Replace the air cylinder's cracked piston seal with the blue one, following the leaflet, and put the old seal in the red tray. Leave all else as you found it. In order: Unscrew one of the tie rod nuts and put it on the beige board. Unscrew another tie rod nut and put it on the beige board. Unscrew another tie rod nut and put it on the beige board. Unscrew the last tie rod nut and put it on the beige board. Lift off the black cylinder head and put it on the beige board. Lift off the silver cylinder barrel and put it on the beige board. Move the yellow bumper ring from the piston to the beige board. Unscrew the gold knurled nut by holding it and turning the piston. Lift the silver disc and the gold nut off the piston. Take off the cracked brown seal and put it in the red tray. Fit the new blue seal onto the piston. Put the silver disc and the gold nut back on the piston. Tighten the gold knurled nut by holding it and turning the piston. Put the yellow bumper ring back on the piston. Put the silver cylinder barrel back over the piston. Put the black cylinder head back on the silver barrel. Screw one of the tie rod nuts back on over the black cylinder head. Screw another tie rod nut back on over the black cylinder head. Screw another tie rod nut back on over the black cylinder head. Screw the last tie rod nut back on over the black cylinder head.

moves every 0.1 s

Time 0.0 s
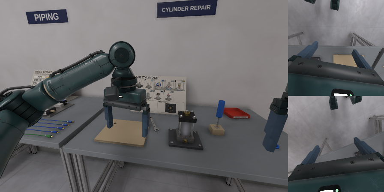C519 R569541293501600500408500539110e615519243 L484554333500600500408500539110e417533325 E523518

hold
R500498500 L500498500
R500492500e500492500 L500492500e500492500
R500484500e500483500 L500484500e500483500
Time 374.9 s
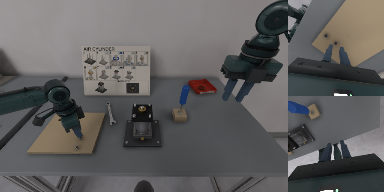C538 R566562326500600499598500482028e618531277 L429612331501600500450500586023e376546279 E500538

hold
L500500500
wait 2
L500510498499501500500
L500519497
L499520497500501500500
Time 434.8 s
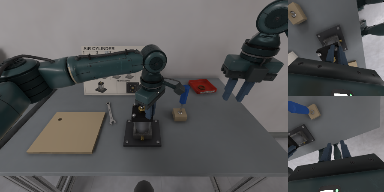C538 R566562326500600499598500482028e618531277 L503587331500600500433500426012e431537311 E500538

L501500499500563500500
L501501499500562500500e500501500
L501501499500563500500
L500501499499563500500
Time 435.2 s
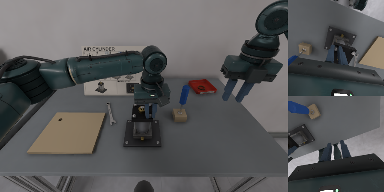C538 R566562326500600499598500482028e618531277 L503587331500600501400500505012e431537312 E500538

L500501499499563500500
L500501499499562500500e500499500
L500501499500563500500
L500501499500563500500
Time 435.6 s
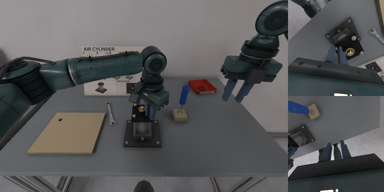C538 R566563326500600499598500482028e618531277 L503587331500600500442500581012e431538312 E500538

L499501499500563500500
L499501500500563500500
L500501500500563501500e501500500
L500501500500563501500
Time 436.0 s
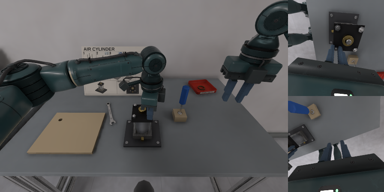C538 R566563326500600499598500482028e618531277 L503587332500600500528500596012e431539312 E500538

L500500500500562500500
L500500500500562500500
L499501501500563500500e500499500
L500501501500562500500
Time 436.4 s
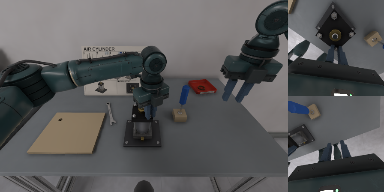C538 R566563326500600499598500482028e618531277 L503587332500600500593500538012e431539312 E500538

L500501501500563500500
L500501501500563500500
L500501501500561500500e500500500
L500501501500552500500
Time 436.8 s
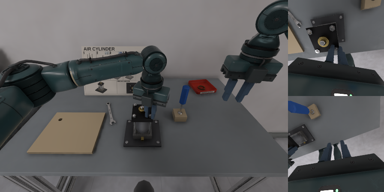C538 R566562326500600500598500482028e618531277 L503587332500600500588500452012e431540312 E500538

L500501501500541500500
L500501501500525500500
L500501501500512499514
L500501501500504499508
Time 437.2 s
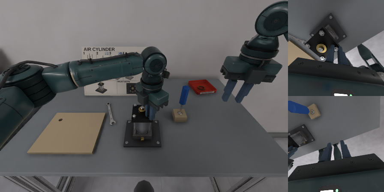C538 R566563326500600499598500482028e618531277 L503588332500600500561500421012e431540312 E500538

hold
hold
L500500500500495500500
L500500500500475500500
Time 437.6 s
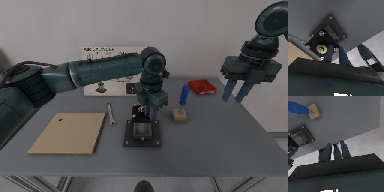C538 R566563326500600499598500482028e618531277 L503588332500600500562500422020e431540312 E500538

L500500500500452500500e501496500
L501500500500440500500
L500500500500437500500
L500500499500438500500
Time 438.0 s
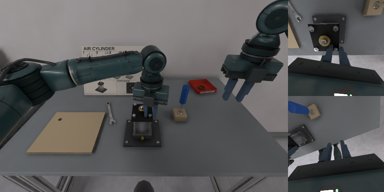C538 R566562326500600500598500482028e617531277 L503587332500600500599500487020e431539312 E500538

L500500500500437501500e501498500
L501500500500437500500
L501500500500437500500
L500500500500438500500e500499500
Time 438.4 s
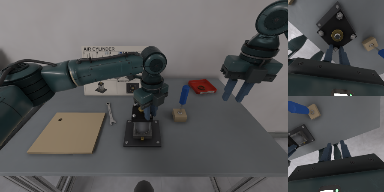C538 R566562326500600499598500482028e618531277 L503587332500600500572500570020e431539312 E500538

L500500500500438500500
L500500500500438500500
L499500500500437500500e500499500
L499500500500437500500
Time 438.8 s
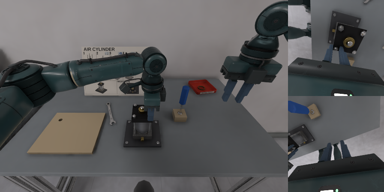C538 R566563326500600499598500482028e618531277 L503588332500600500491500600020e431539312 E500538

L500500500500437500500e501496500
L501500500500438500500
L501500500500438500500
L500500500500437499500
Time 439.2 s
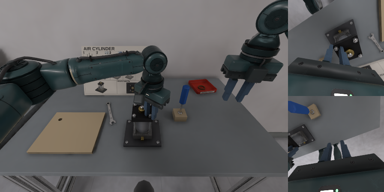C538 R566562326500600499598500482028e618531277 L503587332500600500417500555020e431538312 E500538

L499501500500437499500e499498500
L499500500500437500500
L500500499499438500500
L501500499500437500500
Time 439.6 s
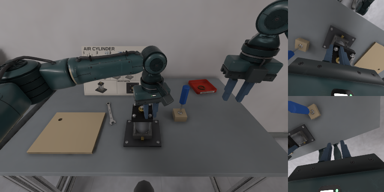C538 R566562326500600499598500482028e618531277 L503587331500600500405500469020e431538312 E500538

L500500500500438500500e500498500
L500500500500447500500
L500500501500459500500
L500501500500475500500
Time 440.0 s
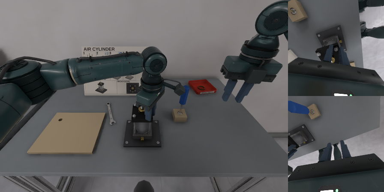C538 R566563326500600499598500482028e618531277 L503588332500600500452500412020e431538312 E500538

L500500500500488500480
hold
hold
hold
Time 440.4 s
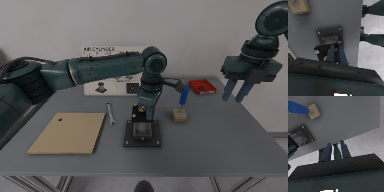C538 R566563326500600499598500482028e618531277 L503588331500600500462500408012e431538312 E500538

hold
hold
L500500501500522500500e500499500
L500500501500543499500
L500500501500554499500
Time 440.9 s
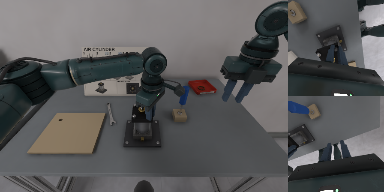C538 R566563326500600500598500482028e618531277 L503588331500600500437500423012e431538312 E500538

L500500501500555500500e501499500
L501500501501555500500
L501501501501555500500
L501501501500555500500
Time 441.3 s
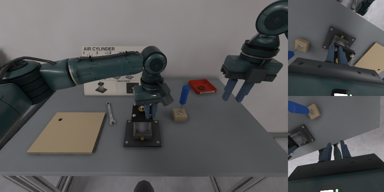C538 R566562326500600500598500482028e618531277 L503587331500600500401500490012e431538312 E500538

L501501501500555500500e501500500
L501501501500556500500
L501501501500555500500
L501501501500555500500
